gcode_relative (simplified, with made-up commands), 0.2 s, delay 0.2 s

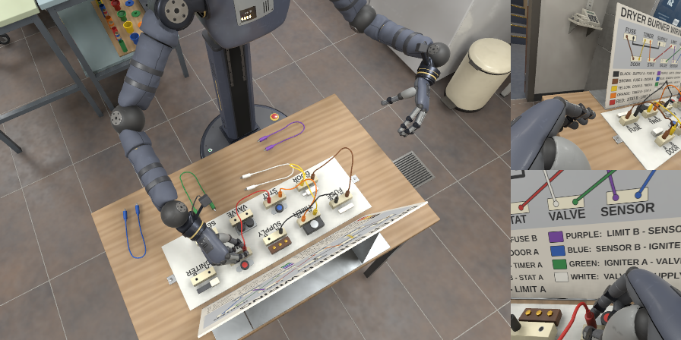R 638 -356 53, 23 67 -71, 97 -22 10, 1, tips 14 35 124, 16 58 125, 7 44 68, -10 41 61, -21 40 55. L 539 236 140, -15 -79 -59, -96 25 -9, 96, tips 15 12 123, 21 -106 124, 4 -106 125, -13 -107 122, -28 -104 102. Camera 941 -442 1131, -42 20 -89, 51 86 -4

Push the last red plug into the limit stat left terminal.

T1 G91 G1 X0.2 Y0.7 Z-2.4 A0.0 B0.0 C0.0 S0.0
